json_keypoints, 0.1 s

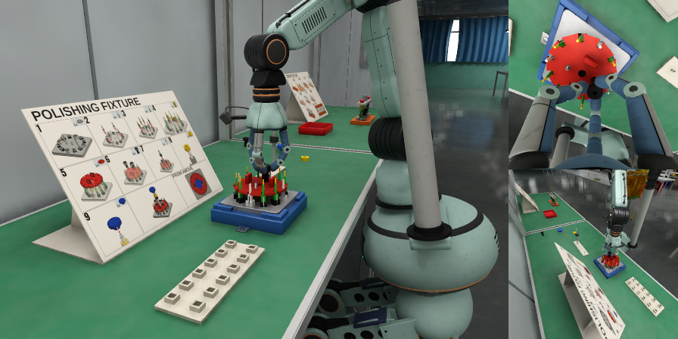R 239 262 109, 0 0 -100, 0 -100 0, 19, tips 0 -16 145, 20 0 145, -12 12 145. Base. Camera -65 1028 347, 38 -88 -29, -92 -40 0
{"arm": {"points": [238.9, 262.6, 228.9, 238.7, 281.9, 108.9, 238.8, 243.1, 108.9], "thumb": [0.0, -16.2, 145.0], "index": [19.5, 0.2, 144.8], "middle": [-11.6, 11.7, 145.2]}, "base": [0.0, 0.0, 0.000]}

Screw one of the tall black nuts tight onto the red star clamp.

{"arm": {"points": [241.2, 262.9, 229.9, 243.6, 273.5, 109.8, 239.6, 250.3, 110.0], "thumb": [0.0, 2.4, 135.2], "index": [-10.5, -3.8, 128.8], "middle": [7.4, -8.3, 129.2]}, "base": [0.0, 0.2, 0.000]}
